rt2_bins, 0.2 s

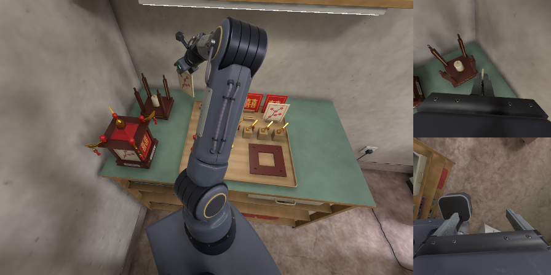R 342 -463 348, 0 0 -100, 0 -100 0, 110. L 234 753 242, -23 65 -72, 94 33 1, 3. Base. Head 62 55. Camera 6 64 723, 27 51 -82, 88 -47 0

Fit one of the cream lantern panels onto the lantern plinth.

0 128 128 128 128 128 128 0 113 138 131 128 128 158 254 128 128 128 128 128
